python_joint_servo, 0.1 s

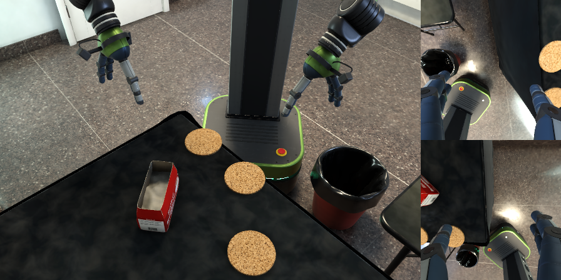R joints 26 13 76 43 -76 96, 565 -363 149, 10 1 -99, -63 -77 -7, 126, tips 0 -75 146, 12 74 147, -12 74 147. L joints -6 5 80 39 -58 111, 550 112 118, 12 -3 -99, 50 -86 8, 126, tips 0 75 145, 12 -74 147, -12 -74 147. Torso joints 780. Camera 1260 -64 704, -69 -8 -72, -10 99 0
right.servo_j([0.446, 0.222, 1.322, 0.753, -1.331, 1.677])
right.gripper.move(0.126)
right.move_thumb(0.000, -0.075, 0.146)
right.move_index(0.012, 0.074, 0.147)
right.move_middle(-0.012, 0.074, 0.147)
left.servo_j([-0.100, 0.088, 1.396, 0.678, -1.017, 1.938])
left.gripper.move(0.126)
left.move_thumb(0.000, 0.075, 0.145)
left.move_index(0.012, -0.074, 0.147)
left.move_middle(-0.012, -0.074, 0.147)
torso.move(0.780)

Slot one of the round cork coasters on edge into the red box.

right.servo_j([0.445, 0.218, 1.346, 0.749, -1.346, 1.693])
left.servo_j([-0.099, 0.084, 1.419, 0.671, -1.032, 1.951])
torso.move(0.758)
